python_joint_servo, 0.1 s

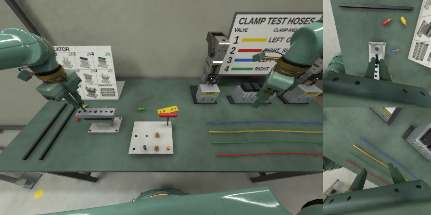R joints 111 80 -93 114 -126 122 -51, 401 -404 201, 0 -1 -100, 69 -72 0, 61. L joints 118 57 -110 106 131 -102 152, 470 300 175, 0 1 -100, 96 -28 0, 12. Torso joints 319. Base. Camera 150 -7 500, 63 -6 -77, -9 -100 0
right.servo_j([1.933, 1.388, -1.622, 1.996, -2.198, 2.125, -0.882])
right.gripper.move(0.061)
left.servo_j([2.067, 0.994, -1.925, 1.855, 2.294, -1.780, 2.655])
left.gripper.move(0.012)
torso.move(0.319)
base.move(0.000, 0.000, 0.000)

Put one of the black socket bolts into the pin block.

left.servo_j([2.047, 0.995, -1.925, 1.855, 2.271, -1.761, 2.647])
left.gripper.move(0.000)
